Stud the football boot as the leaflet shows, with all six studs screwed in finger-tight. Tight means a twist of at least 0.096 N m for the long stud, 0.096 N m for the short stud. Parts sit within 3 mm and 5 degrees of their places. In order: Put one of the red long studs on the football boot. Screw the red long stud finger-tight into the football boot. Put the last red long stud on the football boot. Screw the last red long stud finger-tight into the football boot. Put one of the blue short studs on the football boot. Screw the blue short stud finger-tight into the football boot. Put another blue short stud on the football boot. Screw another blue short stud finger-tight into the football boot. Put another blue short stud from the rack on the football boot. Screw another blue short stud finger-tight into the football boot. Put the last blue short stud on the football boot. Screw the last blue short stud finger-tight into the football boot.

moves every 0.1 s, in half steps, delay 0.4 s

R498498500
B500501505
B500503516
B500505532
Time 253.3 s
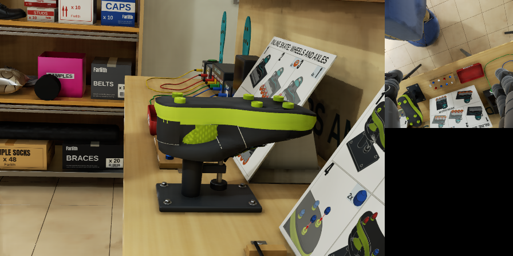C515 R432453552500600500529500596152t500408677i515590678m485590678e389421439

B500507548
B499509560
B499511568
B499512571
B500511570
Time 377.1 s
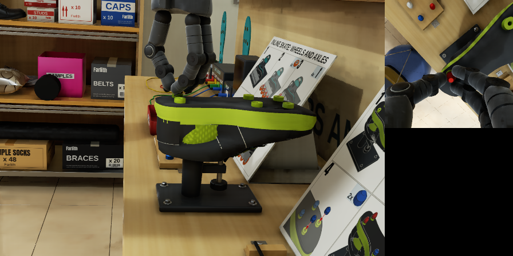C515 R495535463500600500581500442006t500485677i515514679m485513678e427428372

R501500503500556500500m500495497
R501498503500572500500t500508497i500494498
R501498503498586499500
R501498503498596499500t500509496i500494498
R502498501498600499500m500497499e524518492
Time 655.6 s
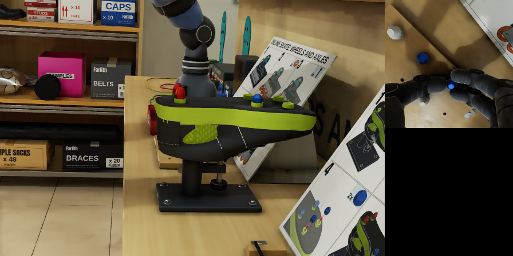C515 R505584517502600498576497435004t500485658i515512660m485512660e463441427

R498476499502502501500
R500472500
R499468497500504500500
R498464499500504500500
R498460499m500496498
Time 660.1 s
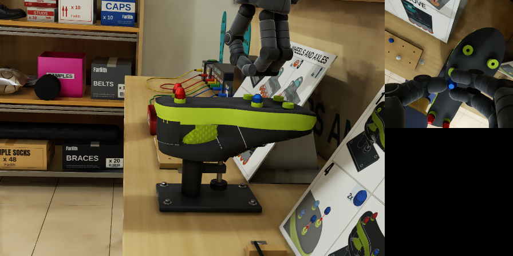C515 R527531470493600506552509415003t500486658i515512660m485512660e452438383

R496498503
R496500503
R497504501
R497506501
R497508501
R496508503
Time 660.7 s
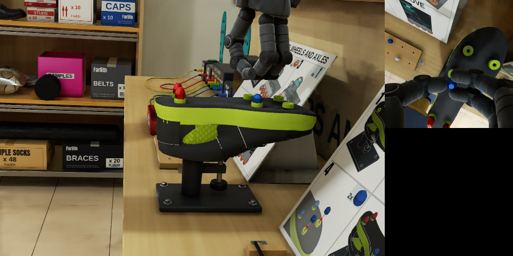C515 R527533470493600507551509415003t500486658i515512660m485512660e453439383

R495510502
R495510502
R496510500
R497508501
R497506501
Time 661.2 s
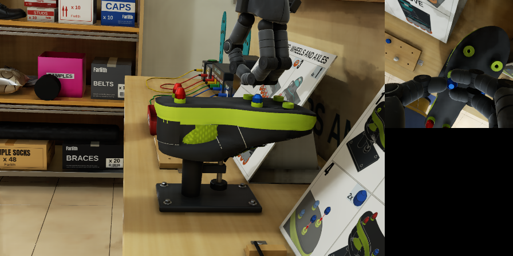C515 R527535470493600506551509415003t500486658i515512660m485512660e454440382

R496506503
R496504503498500499500
hold
hold
hold
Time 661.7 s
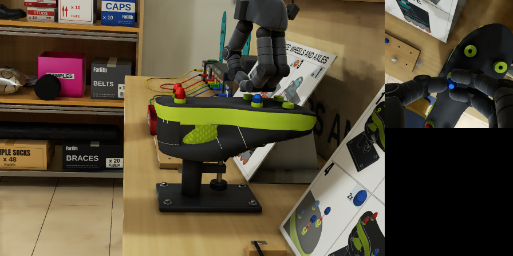C515 R527538470493600507551509415003t500486658i515512660m485512660e455441381

hold
R499498502
R501498503
hold
R499500502
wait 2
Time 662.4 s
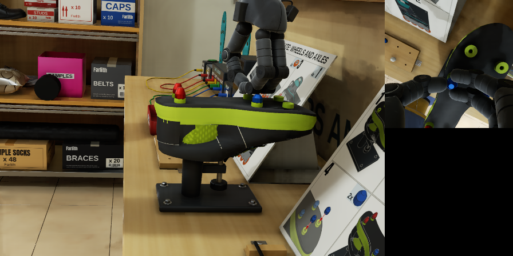C515 R527539470494600506551508415003t500486658i515512660m485512660e455441381

R497498501
hold
hold
R497500501
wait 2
R499498502
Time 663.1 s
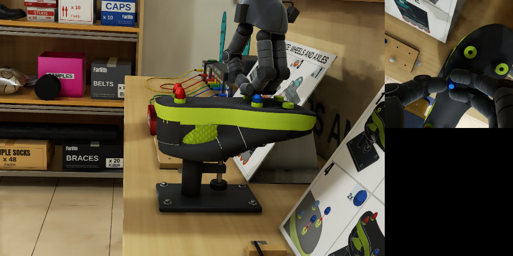C515 R527539470494600506551508415003t500486658i515512660m485512660e456442381

R499500502
R498500504
hold
hold
hold
hold
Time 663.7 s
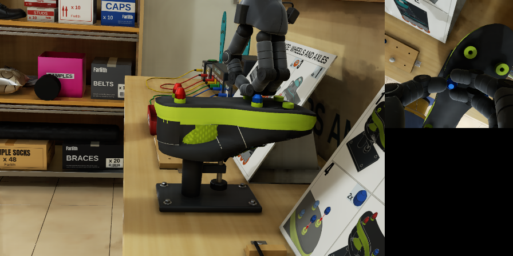C515 R527540470494600506551508415003t500486659i515511660m485512660e456442381

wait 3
R499496502500504500500
R499496502500510500500
R497496501500518500500
R497496501500524500500
R499496502500530500500
R499496502500536500500
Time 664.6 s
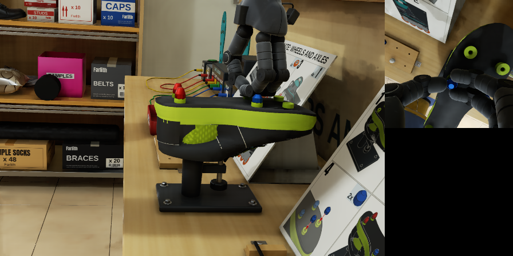C515 R527540470494600506549509413003t500486659i515511660m485512660e456442381

R499496502500540500500
R499496502500540500500
R500496500500538500500
R500496500500540500500
R500496500498540499500
